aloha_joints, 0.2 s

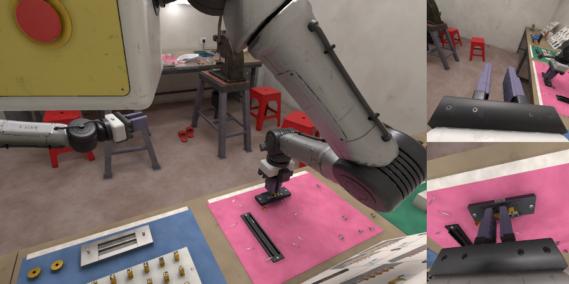R joints -29 41 2 103 38 -72 -11, 229 -458 42, 0 0 -100, 32 -95 0, 10. L joints 28 32 -85 107 -83 -25 116, 371 -43 221, 56 -83 0, -83 -56 0, 24. Torso joints 545. Base. Camera -339 -189 554, 86 -11 -51, -10 -99 3
[0.485, 0.558, -1.483, 1.873, -1.450, -0.432, 2.025, 0.25, -0.514, 0.713, 0.029, 1.804, 0.660, -1.257, -0.186, 0.11, 0.545, 0.000, 0.000, 0.000]

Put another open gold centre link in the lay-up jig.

[0.485, 0.559, -1.483, 1.873, -1.450, -0.432, 2.025, 0.25, -0.509, 0.709, 0.023, 1.792, 0.657, -1.250, -0.190, 0.10, 0.545, 0.000, 0.000, 0.000]
